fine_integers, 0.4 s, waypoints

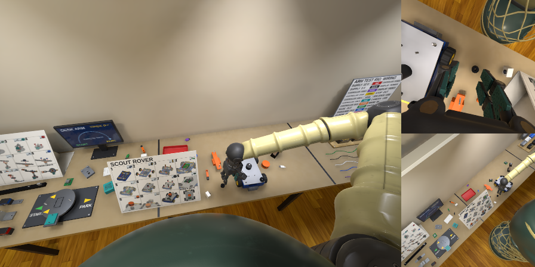R 499 -240 877, 0 -1 -100, -14 99 -1, 50. Base. Camera 128 -14 1672, 66 -12 -74, -18 -98 0
49859,-23964,87709,-2170,31333,-124,4991,0,0,0

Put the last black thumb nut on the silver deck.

50251,-21351,82767,-4657,31052,36,4990,11,0,2
